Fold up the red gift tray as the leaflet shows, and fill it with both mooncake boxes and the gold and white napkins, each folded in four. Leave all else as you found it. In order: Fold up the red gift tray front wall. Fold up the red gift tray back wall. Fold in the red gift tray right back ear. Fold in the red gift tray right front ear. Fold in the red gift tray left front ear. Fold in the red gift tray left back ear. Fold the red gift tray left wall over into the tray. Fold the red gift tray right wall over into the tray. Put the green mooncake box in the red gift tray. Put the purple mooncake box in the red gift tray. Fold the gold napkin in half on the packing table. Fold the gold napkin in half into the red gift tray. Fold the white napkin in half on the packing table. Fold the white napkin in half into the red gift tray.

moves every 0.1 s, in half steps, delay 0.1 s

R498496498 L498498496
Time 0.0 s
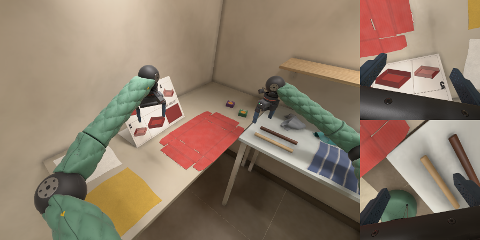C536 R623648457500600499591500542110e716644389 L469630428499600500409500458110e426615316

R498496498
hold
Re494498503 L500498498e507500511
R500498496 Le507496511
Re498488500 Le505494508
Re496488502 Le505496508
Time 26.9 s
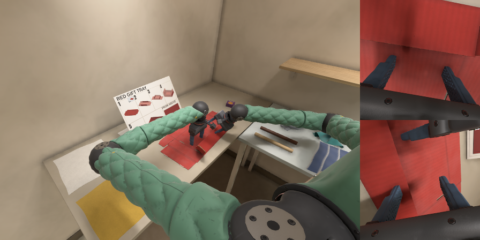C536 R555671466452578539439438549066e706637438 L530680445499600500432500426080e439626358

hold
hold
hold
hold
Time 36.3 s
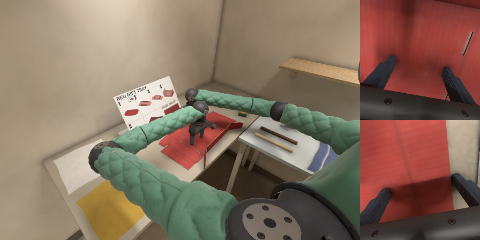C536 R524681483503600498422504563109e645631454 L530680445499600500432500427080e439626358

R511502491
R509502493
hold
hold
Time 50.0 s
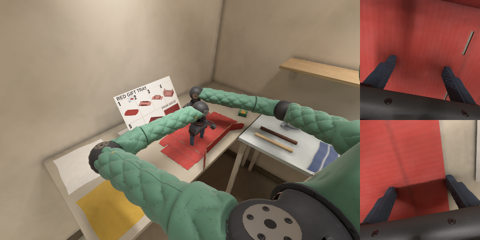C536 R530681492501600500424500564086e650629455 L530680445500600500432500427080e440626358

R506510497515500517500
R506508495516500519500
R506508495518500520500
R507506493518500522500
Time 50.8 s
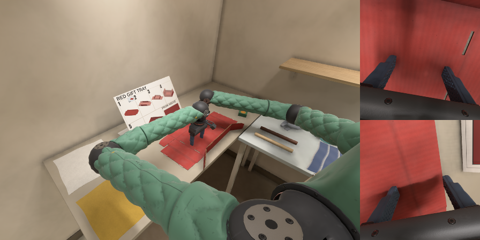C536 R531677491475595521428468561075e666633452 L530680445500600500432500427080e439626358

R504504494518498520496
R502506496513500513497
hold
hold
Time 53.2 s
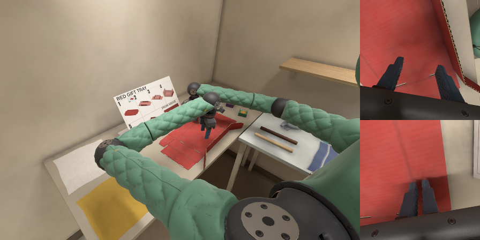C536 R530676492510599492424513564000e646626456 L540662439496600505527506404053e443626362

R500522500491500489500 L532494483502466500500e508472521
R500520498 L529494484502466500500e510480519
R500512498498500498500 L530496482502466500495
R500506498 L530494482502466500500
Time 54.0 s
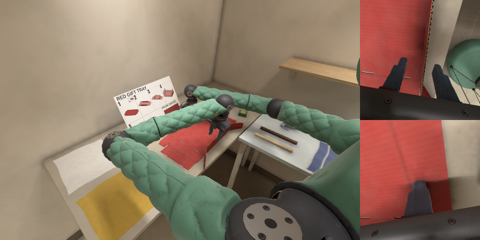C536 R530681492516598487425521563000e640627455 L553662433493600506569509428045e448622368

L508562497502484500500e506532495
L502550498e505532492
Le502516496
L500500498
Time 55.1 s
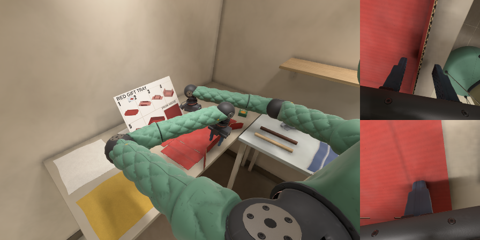C536 R530681492516598486425521563000e640627455 L554671433492600506576510435045e449626369

hold
L500496498500500500460
L500496498500500500460
L500498498500500500460
L500498498500500500479
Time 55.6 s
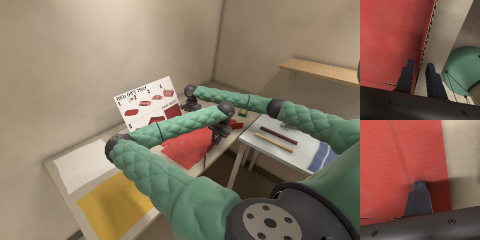C536 R530681492516598486425521563000e640627455 L554671432492600506576510435011e449625369

hold
hold
L502494496496500496500
L500484496495502494500
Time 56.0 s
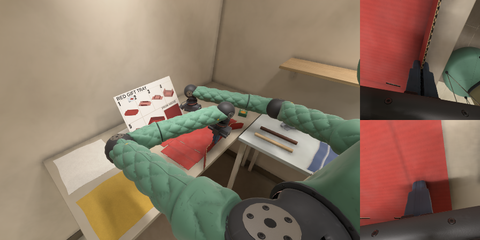C536 R530681492516598486425521563000e640627455 L554671433492599506576510436002e449625369

L498468498491502489500
L496454500487502485500
L492444503485502483500
L487436507484502481500
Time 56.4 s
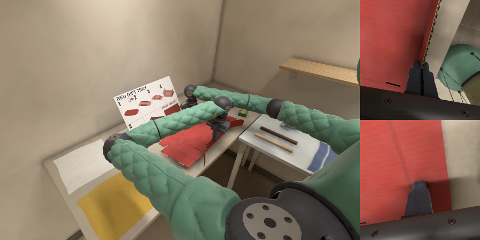C536 R530681492516598486425521563000e640627455 L553665434499600500577500436002e448624368

L481428512482502476500
L477426516480502476500
L470426520480500476500
L466428523480500476500e492480499
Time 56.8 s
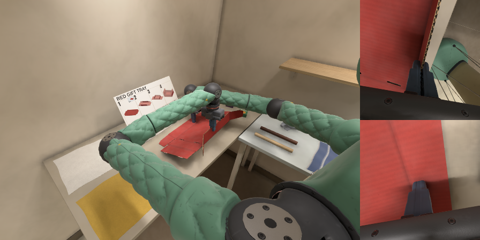C536 R530680492516598486425521563000e640627455 L549651437515598487575480437002e446622366

L463430529480502476500e486456501
L461436531482502476500e490456503
L461436533486498475500
L459442535486496477500
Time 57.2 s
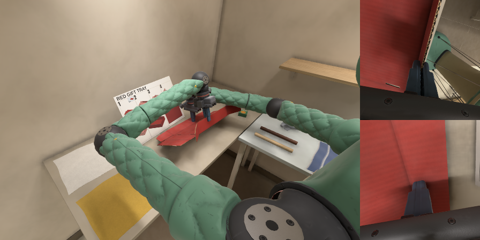C536 R529679492515598487425520563000e639626456 L542640443528592472569460440002e443614367

L465452531490494481500
L478466522
L489476515
hold
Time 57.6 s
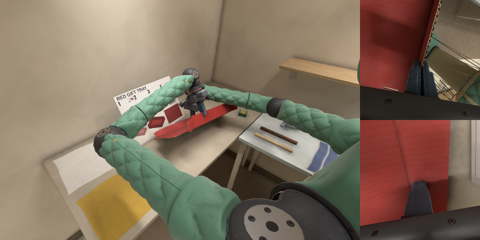C536 R528677493514598487425519564000e639625456 L537636446538586465564449443002e443615366

hold
L508492501507494507500
L521506490513494513500
L534518481516494519500
L536526479514496523500
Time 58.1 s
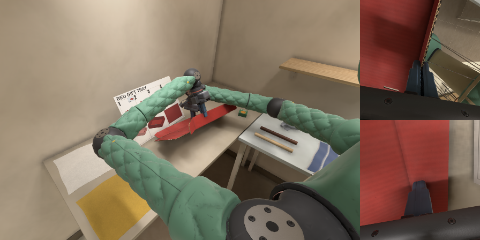C536 R529678492515598487425520563000e640626455 L539637444536588470566453441002e442615365

L536534477514498523500
L534540475512500521500
L530542474512500521500
L526540476510500519500
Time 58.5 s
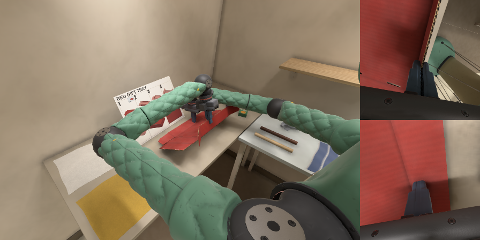C536 R530680492516598486425521563000e640627455 L546645440523596482573471438002e443615366

L522536480509500515500
R496512496 L517530483505500512500
L509518489
hold
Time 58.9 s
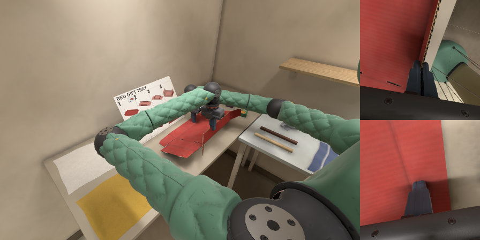C536 R530681492517598486425522563000e640627455 L550653437513599491576484437002e444615366

L500498494496502502500
L500498494
R496508496 L500500494
R494498498 L505508492498502504500
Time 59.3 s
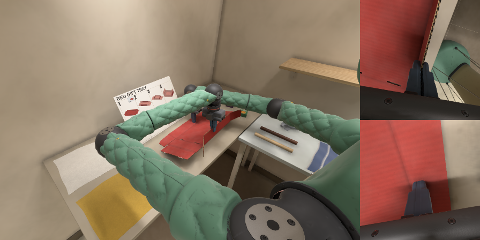C536 R530681492517598486425522563000e640627455 L550653436512599492576485436002e444615367

R494484498 L507518489501502508500
R494474498 L511526487503502510500
R496468498500500500514 L511528487507500511500
R496464500500500498510e480476504 L513534487509500511500
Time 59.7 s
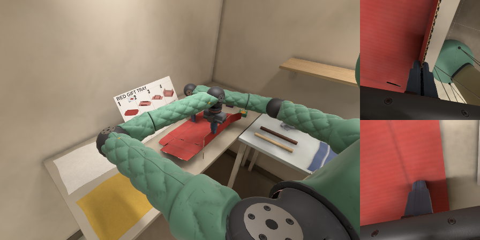C536 R529679492516598486425521563000e639626456 L551657435508599493576489436002e445616368

R492466499498500496529e469468506 L511536487511500513500
R488472501495500494500e459464505 L509536489509500513500
R484478501493500493537e452470502 L507534491509500511500
R484482501493500491500e450472500 L504532494507500509500
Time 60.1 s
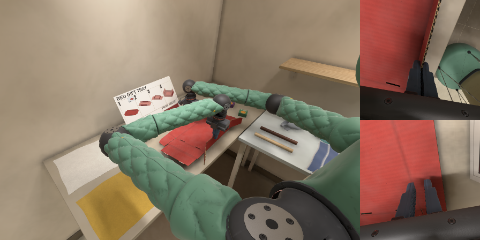C536 R528672492519597485426524562027e637619457 L553664433499600500576501436002e446617369

R486482501493500491519e450474498 L502528494507500509500
R486482501493500491500e444474497 L502518496503500506500
R486482503495500494500e448476496 L502510496502500504500
R492488499496500496500
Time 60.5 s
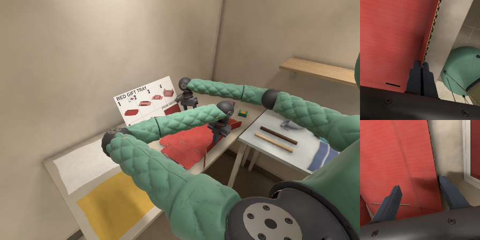C536 R525669493525595479428532561066e630613458 L554670433494600506576508436002e448619370

hold
hold
R500498500
L500502498498500502528
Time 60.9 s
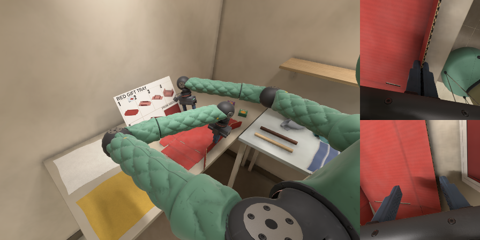C536 R524668493526594478428535560066e627611458 L554671433493600506576509436002e448619370

hold
hold
hold
hold
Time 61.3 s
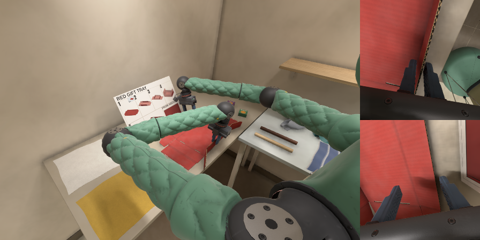C536 R524668494526594478428535560066e627611458 L554671433493600506576509436025e448619370

hold
L500490496500500500519
L498458498
L492428499500500498516
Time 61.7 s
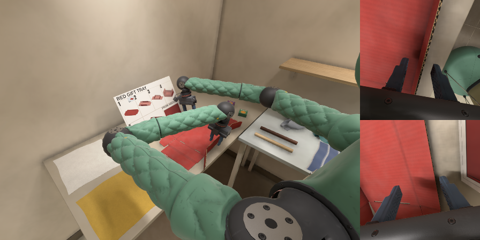C536 R524668494526594478428535560066e627611458 L554671432493600505576509436049e448619370

L463436509498500496500
L430464520495500494514
L411492529493500493500
R498500498 L413508529493500491506
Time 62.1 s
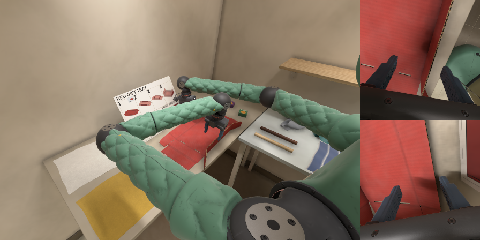C536 R524668494526594478428534560066e627611458 L547660435495600504576506436079e443613367

R502510496e484502497 L430536522495500494500
R504520496e484502497 L453564512496500496500
R504526496e482500497 L477586506
R502526496e478502496 L494584502
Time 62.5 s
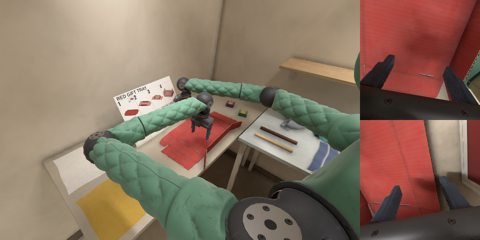C536 R524671493527594478428535560066e627610458 L532667440500600499577499436085e437616359

R504526496e482510495 L502564498
R506524497e482516495 L504534498
R509516493 L502516500
R509506491 L502518498
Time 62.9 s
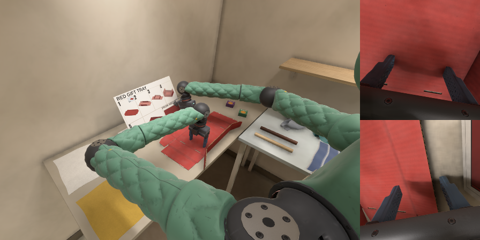C536 R524677493527594478428535560066e627610458 L531680440500600499577500436085e437622357

R507500493
hold
hold
hold
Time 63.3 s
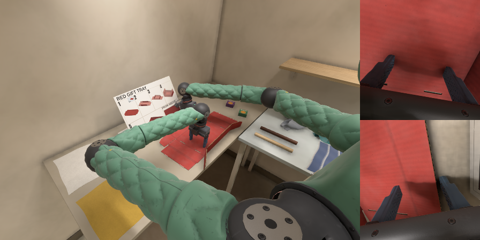C536 R526678492526594478428534560066e628611458 L531680440500600500577500436085e438622357

R506496495
R511494491 L502518498
R511490493
R508484495
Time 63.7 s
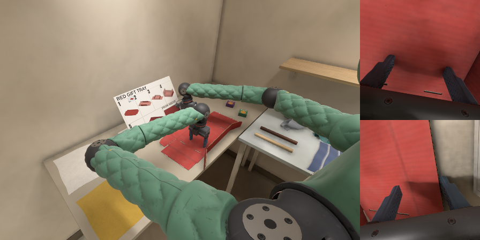C536 R527677491526594478428534560067e630611458 L531680440500600500577500436085e438622357

R508482497
R508480495
R510478495
R511476493
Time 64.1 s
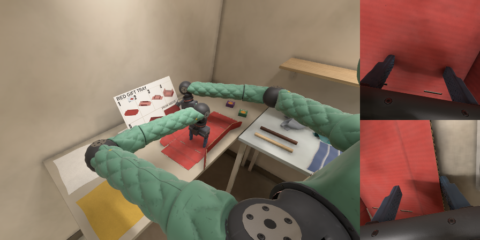C536 R527674490526594478428534560067e632610458 L531680440500600500577500436085e438622357

R513476491
R513478489 L502518498500500500500
R509484491
hold
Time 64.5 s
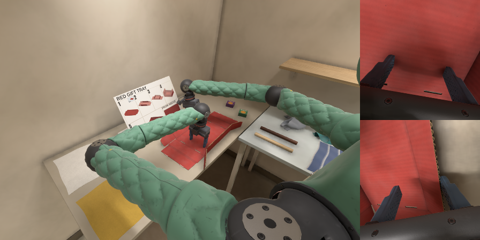C536 R529671489526594478428534561067e634609459 L532680440500600500576500435085e438622357

hold
R502496496
R502494496
R509490491e494490502
R515484485e502478504
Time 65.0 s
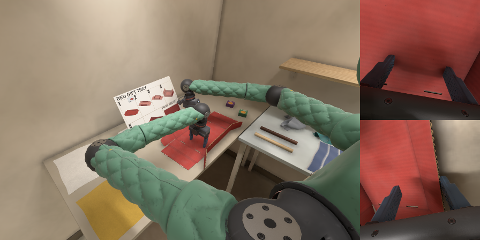C536 R530670489526594478428534561067e635609459 L532680440500600500576500435085e438622357

R520480482e508476505
R522482480e510482503
R524486478e510490503 L500518498
R526490478
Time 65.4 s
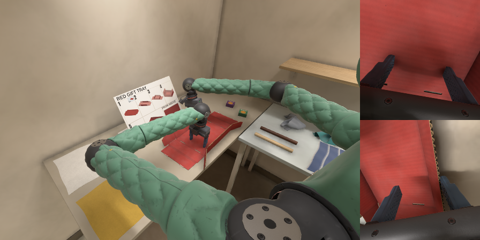C536 R533667486526594479428534561067e639603460 L532680440500600500576500435085e438622357

R526494478
R526496480
R526500478
R526502478
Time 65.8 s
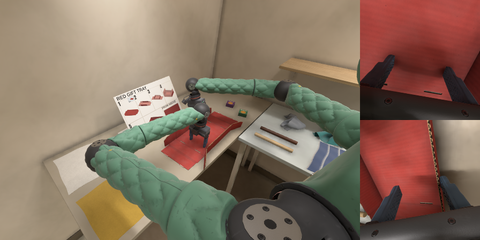C536 R537666482526594479428533561067e644602461 L532680440500600500576500435085e438623357

R524506480
R524508480
R522512482
R519512484
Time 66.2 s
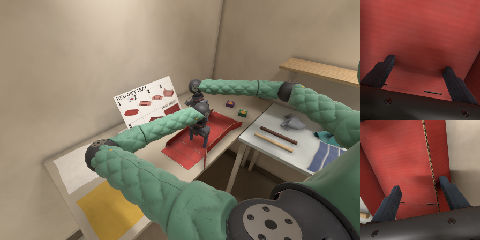C536 R541667479526594479428533561067e649603461 L532680440500600500576500435085e438623357

R515512487
R513512489
hold
R506506495
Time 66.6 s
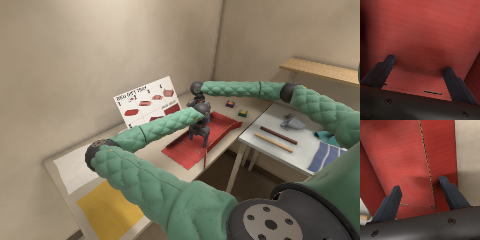C536 R544669477526594478428533561066e652605460 L532680440500600500576500435085e438623357

hold
hold
hold
R506506495
R509510493
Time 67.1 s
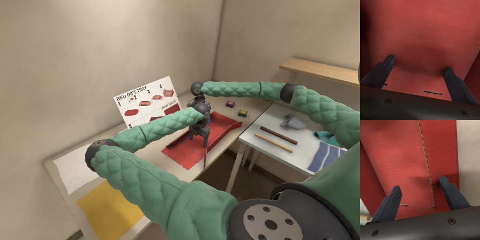C536 R544669476526594478428534561066e653605460 L532680440500600500576500435085e438623357

R511514491
R509514493
hold
hold
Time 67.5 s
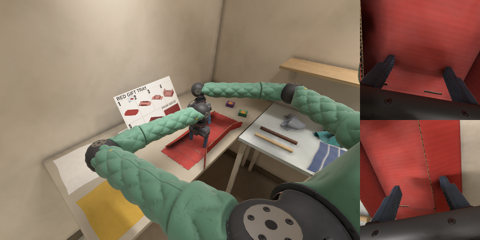C536 R545670476525594479428533561066e654606460 L532680440500600500576500435085e438623357

hold
hold
hold
hold
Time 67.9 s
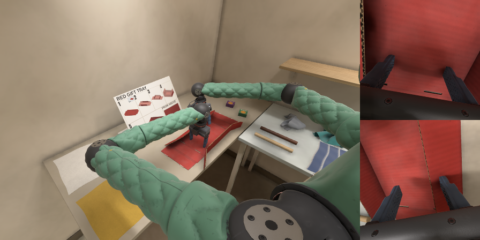C536 R545670476525594479428533561066e654606460 L532680440500600500576500435085e438623357

hold
hold
hold
hold
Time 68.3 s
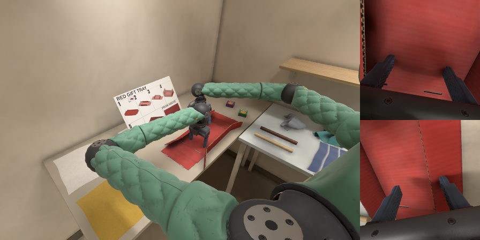C536 R545671475525594479428533561066e654606460 L532680440500600500576500435085e438623357

R500500500
R494492505e474492502
R487486511e470490502
R483482513
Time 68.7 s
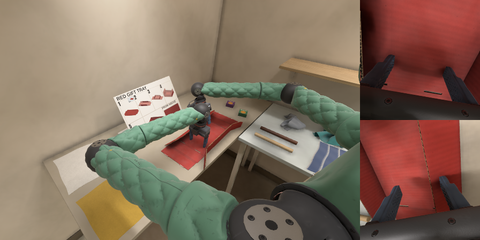C536 R544670476526594478428534561066e653605460 L532680440500600500576500435085e438623357

R479482516500500498500
R474484520
R472490520
R476490520500500500503
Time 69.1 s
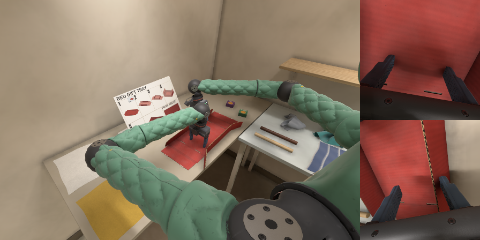C536 R540667480526594478428534561067e647603461 L532680440500600500576500435085e438622357

R486466525
R495442536504500504481
R503454558509500511500
R510482579515500517463e512488501
